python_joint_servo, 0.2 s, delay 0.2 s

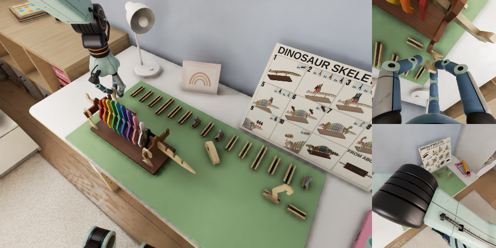R joints -16 41 81 -4 48 -54, 536 164 95, 0 0 -100, 31 95 0, 23, tips 0 -35 147, 9 5 145, -11 6 145. Torso joints 168. Base. Camera 69 -253 600, 60 18 -78, 29 -96 0
arm.servo_j([-0.282, 0.713, 1.414, -0.068, 0.830, -0.936])
arm.gripper.move(0.023)
arm.move_thumb(0.000, -0.035, 0.147)
arm.move_index(0.009, 0.005, 0.145)
arm.move_middle(-0.011, 0.006, 0.145)
torso.move(0.168)
base.move(0.000, 0.000, 0.000)

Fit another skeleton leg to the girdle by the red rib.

arm.gripper.move(0.006)
arm.move_thumb(0.000, -0.036, 0.147)
arm.move_index(0.005, 0.003, 0.143)
arm.move_middle(-0.006, 0.004, 0.144)
